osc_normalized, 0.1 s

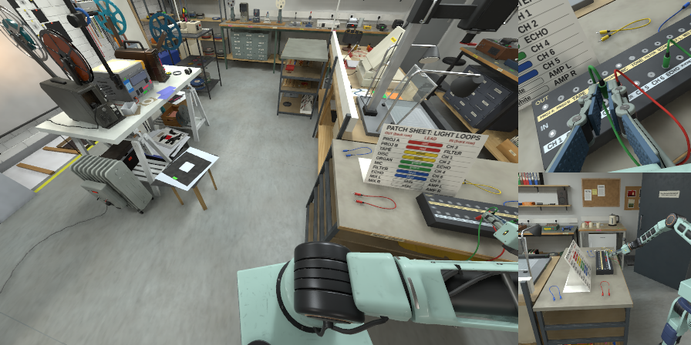R 142 -778 990, 64 -58 -50, -67 -74 0, 10. Base. Camera -4 122 1588, 64 -10 -76, -16 -99 0

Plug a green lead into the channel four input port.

[0.035, -0.014, -0.038, 0.002, 0.000, 0.040, 1.00, 0.000, 0.000, 0.000]
